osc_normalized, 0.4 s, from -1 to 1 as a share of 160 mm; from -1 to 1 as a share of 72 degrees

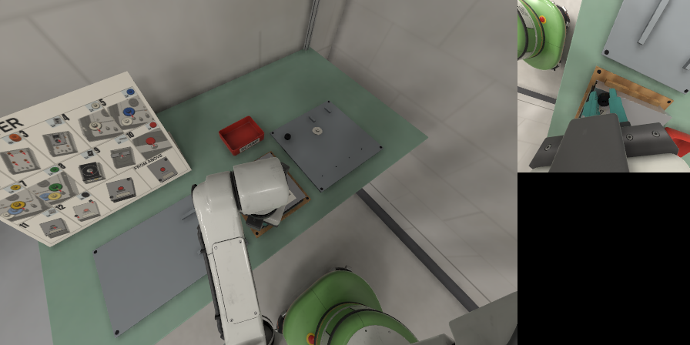R 579 96 52, 0 0 -100, 82 57 0, 22. Base. Head -34 64. Camera 493 160 541, 36 -25 -90, -57 -82 0

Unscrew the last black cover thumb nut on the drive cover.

[0.000, 0.000, 0.000, 0.000, 0.000, 0.000, 0.27, 0.000, 0.000, 0.000, 0.000, 0.000]
